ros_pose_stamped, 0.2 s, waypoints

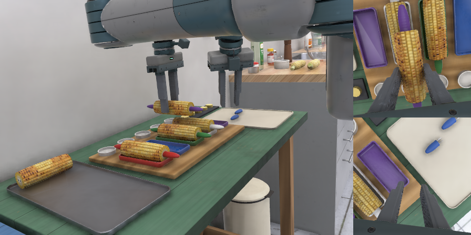R 475 -251 97, 17 -19 -97, -76 -65 0, 33. L 626 -136 101, 0 0 -100, 0 100 0, 44. Base. Camera 23 654 321, 57 -78 -25, -82 -57 -10
right_pose: {position: {x: 0.4751, y: -0.2513, z: 0.0972}, orientation: {x: 0.902, y: -0.412, z: 0.118, w: 0.053}}
right_gripper: {position: 0.0331}
left_pose: {position: {x: 0.6260, y: -0.1357, z: 0.1015}, orientation: {x: 0.000, y: 1.000, z: 0.000, w: 0.002}}
left_gripper: {position: 0.0443}
base: {forward: 0.0000, left: 0.0000, turn_left: 0.000}

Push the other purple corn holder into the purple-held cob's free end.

right_pose: {position: {x: 0.4944, y: -0.3285, z: 0.0882}, orientation: {x: 0.838, y: -0.530, z: 0.111, w: 0.069}}
left_pose: {position: {x: 0.6198, y: -0.1447, z: 0.1026}, orientation: {x: 0.000, y: 1.000, z: 0.000, w: 0.001}}
left_gripper: {position: 0.0343}
base: {forward: 0.0000, left: 0.0001, turn_left: 0.000}
